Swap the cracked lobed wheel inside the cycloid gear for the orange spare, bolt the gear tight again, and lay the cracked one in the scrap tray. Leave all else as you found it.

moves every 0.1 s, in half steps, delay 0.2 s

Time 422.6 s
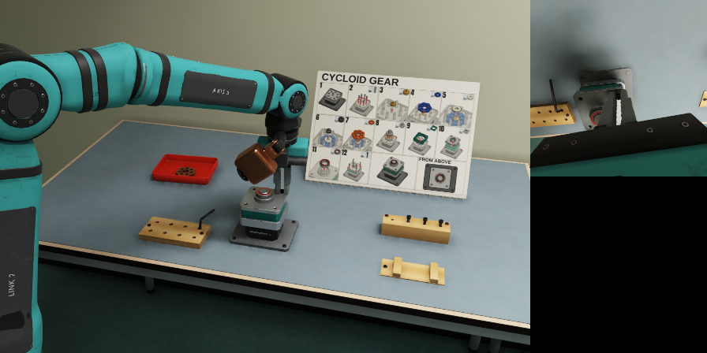C530 R509663522500600500597500477009

hold
hold
hold
R498496499500500500500
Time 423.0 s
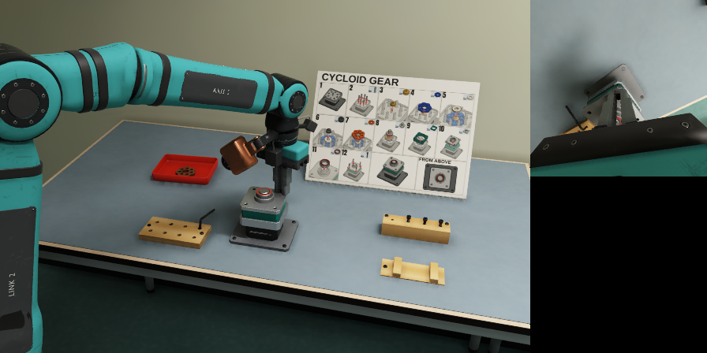C530 R509663522500600500581500441009

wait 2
R499496497500500500514
R499496497500500500505
hold
R498498499
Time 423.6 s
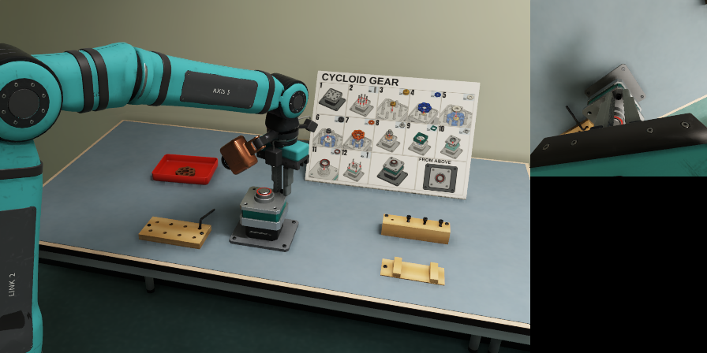C530 R509663521500600500580500441023

R498498499500476500500
R498498499500436500500
R498496499500400500500
R498496499500382500500
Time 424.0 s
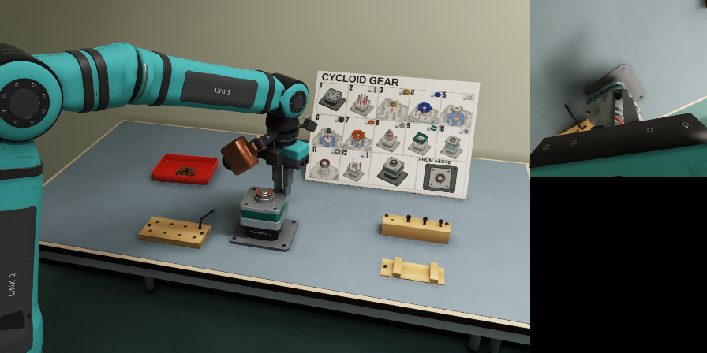C530 R509663522500600500584500446014

R498496499500374500500
R496498498500372500500
R496498498500372500500
R496498498500374500500
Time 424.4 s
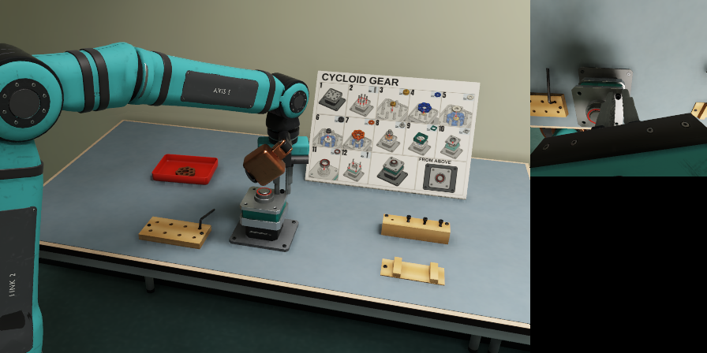C530 R509663522500600500599500512014

R498496499501374498500
R499496497501372498500
R499496497501372498500
R499498497500372500500
